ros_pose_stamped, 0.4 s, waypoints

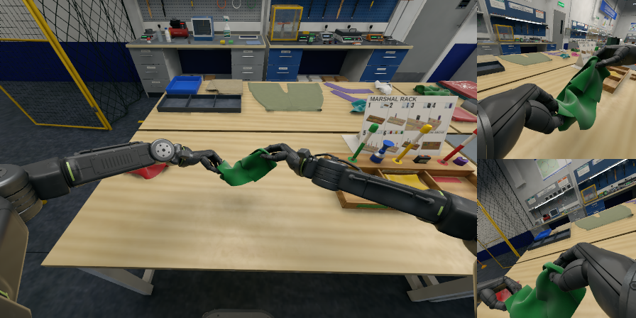R 539 -80 243, 17 90 -41, 98 -19 0, 0, tips 14 40 102, 19 50 105, 4 47 105, -11 43 102, -24 44 92. L 532 63 178, -31 -63 -71, -90 44 -1, 0, tips 14 -36 103, 18 -47 105, 3 -48 104, -11 -43 102, -23 -45 92. Base. Head 0 45. Camera 136 0 635, 70 0 -71, 0 -100 0
right_pose: {position: {x: 0.5393, y: -0.0798, z: 0.2425}, orientation: {x: -0.646, y: -0.535, z: -0.418, w: 0.348}}
right_gripper: {position: 0.0000}
right_thumb: {thumb_x: 0.0141, thumb_y: 0.0398, thumb_z: 0.1018}
right_index: {index_x: 0.0189, index_y: 0.0496, index_z: 0.1053}
right_middle: {middle_x: 0.0038, middle_y: 0.0473, middle_z: 0.1052}
right_ring: {ring_x: -0.0107, ring_y: 0.0427, ring_z: 0.1016}
right_little: {little_x: -0.0236, little_y: 0.0443, little_z: 0.0918}
left_pose: {position: {x: 0.5321, y: 0.0631, z: 0.1780}, orientation: {x: 0.487, y: -0.787, z: 0.202, w: 0.321}}
left_gripper: {position: 0.0000}
left_thumb: {thumb_x: 0.0136, thumb_y: -0.0363, thumb_z: 0.1028}
left_index: {index_x: 0.0181, index_y: -0.0471, index_z: 0.1047}
left_middle: {middle_x: 0.0034, middle_y: -0.0482, middle_z: 0.1044}
left_ring: {ring_x: -0.0106, ring_y: -0.0434, ring_z: 0.1022}
left_little: {little_x: -0.0233, little_y: -0.0451, little_z: 0.0919}
base: {forward: 0.0000, left: 0.0000, turn_left: 0.000}
head: {pan: -0.001, tilt: 0.786}

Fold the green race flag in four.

right_pose: {position: {x: 0.5390, y: -0.0800, z: 0.2427}, orientation: {x: -0.646, y: -0.535, z: -0.418, w: 0.348}}
right_gripper: {position: 0.0004}
right_thumb: {thumb_x: 0.0151, thumb_y: 0.0514, thumb_z: 0.0964}
right_index: {index_x: 0.0167, index_y: 0.0384, index_z: 0.1013}
right_middle: {middle_x: 0.0035, middle_y: 0.0426, middle_z: 0.1027}
right_little: {little_x: -0.0235, little_y: 0.0443, little_z: 0.0918}
left_pose: {position: {x: 0.5368, y: 0.0909, z: 0.2564}, orientation: {x: 0.550, y: -0.768, z: 0.189, w: 0.268}}
left_thumb: {thumb_x: 0.0142, thumb_y: -0.0429, thumb_z: 0.1003}
left_index: {index_x: 0.0174, index_y: -0.0429, index_z: 0.1036}
left_middle: {middle_x: 0.0035, middle_y: -0.0471, middle_z: 0.1043}
left_little: {little_x: -0.0231, little_y: -0.0459, little_z: 0.0919}
